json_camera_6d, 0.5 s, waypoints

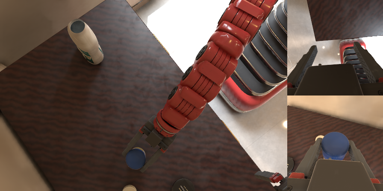R -23 178 812, -53 70 48, -75 -65 10, 55. L 315 233 722, -1 16 99, -60 -79 13, 80. Camera 1035, 1 -16 -99
{"right": {"position": [-0.023, 0.178, 0.812], "rotation": [-0.382, 0.308, -0.871, -0.754, -0.649, 0.101], "gripper": 0.055}, "left": {"position": [0.315, 0.233, 0.722], "rotation": [-0.800, 0.592, -0.101, -0.600, -0.790, 0.126], "gripper": 0.080}}

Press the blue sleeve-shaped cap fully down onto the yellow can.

{"right": {"position": [-0.022, 0.179, 0.816], "rotation": [-0.380, 0.307, -0.872, -0.754, -0.649, 0.101], "gripper": 0.080}, "left": {"position": [0.316, 0.233, 0.722], "rotation": [-0.800, 0.591, -0.100, -0.600, -0.790, 0.127], "gripper": 0.080}}
